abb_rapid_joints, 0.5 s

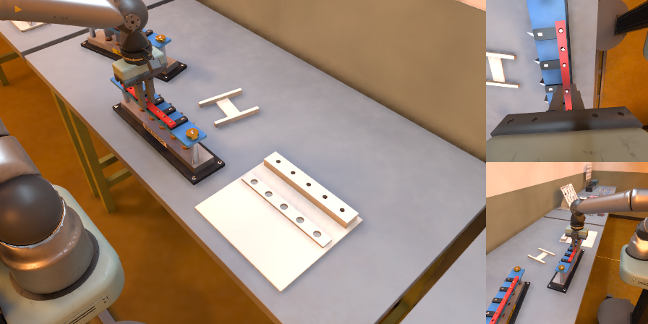R joints -93 52 -89 119 56 72 70, 397 212 138, 0 0 -100, -100 0 0, 14. Torso joints 530. Camera 24 -570 782, 46 52 -72, 75 -66 -1
MoveAbsJ [-93.5,52.3,-89.5,119.5,56.4,72.3,69.5], vmax, fine, tool0;
g_MoveTo 13.6;
Set_torso [530.0];

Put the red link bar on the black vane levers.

MoveAbsJ [-93.3,52.3,-89.0,119.9,57.0,71.6,69.2], vmax, fine, tool0;
g_MoveTo 28.6;
